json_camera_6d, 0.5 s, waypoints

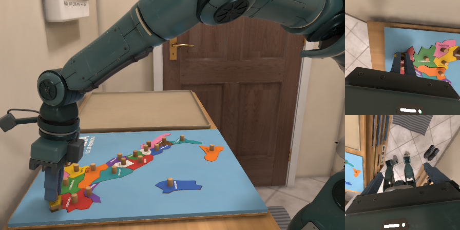R 408 -306 1048, 0 95 32, 81 -19 55, 110. L -227 145 600, -19 93 32, 6 -32 95, 10. Base. Camera 375, 0 -95 -32
{"right": {"position": [0.408, -0.306, 1.048], "rotation": [-0.585, -0.259, 0.769, 0.811, -0.187, 0.555], "gripper": 0.110}, "left": {"position": [-0.227, 0.145, 0.600], "rotation": [-0.979, -0.202, -0.009, 0.057, -0.319, 0.946], "gripper": 0.010}, "base": [0.000, 0.000, 0.000]}

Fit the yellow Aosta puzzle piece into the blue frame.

{"right": {"position": [0.408, -0.307, 1.048], "rotation": [-0.585, -0.259, 0.769, 0.811, -0.187, 0.555], "gripper": 0.110}, "left": {"position": [-0.226, 0.148, 0.600], "rotation": [-0.979, -0.202, -0.009, 0.057, -0.319, 0.946], "gripper": 0.000}, "base": [0.000, 0.000, 0.000]}
